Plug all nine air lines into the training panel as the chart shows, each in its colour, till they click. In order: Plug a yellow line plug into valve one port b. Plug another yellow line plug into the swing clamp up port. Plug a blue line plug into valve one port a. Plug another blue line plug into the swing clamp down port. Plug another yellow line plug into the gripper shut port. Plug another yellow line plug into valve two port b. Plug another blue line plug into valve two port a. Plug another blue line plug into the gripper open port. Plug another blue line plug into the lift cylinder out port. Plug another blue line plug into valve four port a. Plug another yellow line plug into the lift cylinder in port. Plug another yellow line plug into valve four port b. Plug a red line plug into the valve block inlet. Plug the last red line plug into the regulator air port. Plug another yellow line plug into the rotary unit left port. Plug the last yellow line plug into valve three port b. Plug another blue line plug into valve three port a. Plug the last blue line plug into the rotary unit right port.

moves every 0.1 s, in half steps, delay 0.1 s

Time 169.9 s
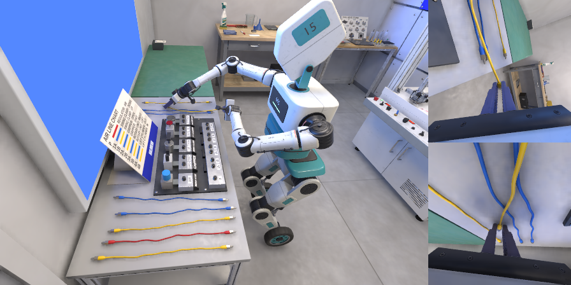C541 R424699570434571526463500407015e533625580 L525695564487549586502413550011e541660431

hold
R501502502500500500495
R500502500
R500502500500500500495
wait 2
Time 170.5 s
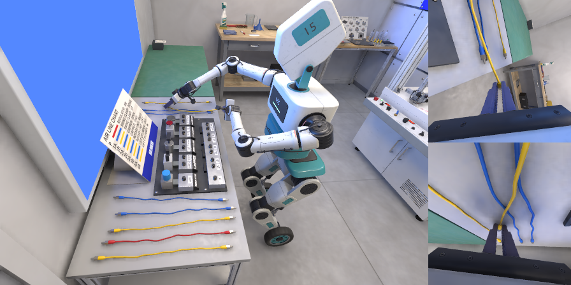C541 R424699570434570526463500407012e533625581 L525695564487549586502413550011e541660431

R511462488493504495500 L498464489497502505500
R523426472486508491500e508454506 L492428470492508515500
R535418443475516484500 L487428431483516526500
R543438419466524479500 L481450397478522535500e466408416
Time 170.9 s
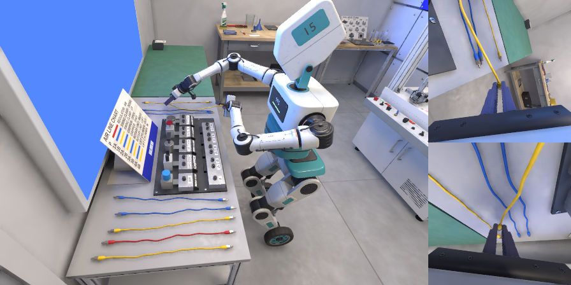C541 R428689566438575524459495409012e534620582 L524685559487552585511416553011e539655428

R547454402462526478500 L477466377476524537500
R549464395462524478500 L478474373476524537500
R548470394462524478500 L480480371476522537500
R547472390460524476500 L480484371478522533500e515440393
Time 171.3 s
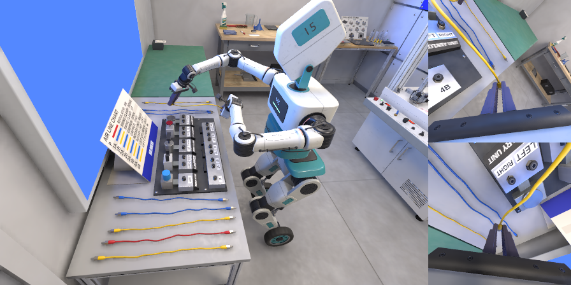C541 R438680545455589511441479422012e533614578 L519677533484561577543434562011e534637408

R547474387460522476500 L481484370480520531500e525446395
R548474385462520478500 L481484370481518530500
R548474385462520475500 L481486370481514527500
R547470381462520475500 L483480371484512525500
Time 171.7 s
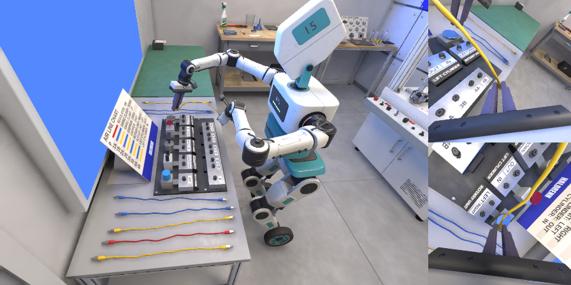C541 R449674520471595490425471441012e529611572 L515674504478568570564456562011e539626385

R546472380462518475500 L484478370486512523500e567476401
R544470381462518472500 L484478370487510522500e578476404
R539470381461518471500e484508464 L483476371487506519500
R536470380461520471500e484508464 L483474371487504519500
